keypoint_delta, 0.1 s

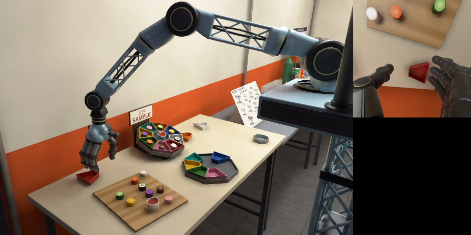R -317 615 1121, 0 100 -2, -55 -2 -84, 94, tips 0 -60 176, 30 58 178, 0 58 178, -30 58 178. Camera 717, 0 34 94, 100 -1 0

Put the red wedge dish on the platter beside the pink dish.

R461504504504501502489499502t500500500i500500500m500500500r500500500
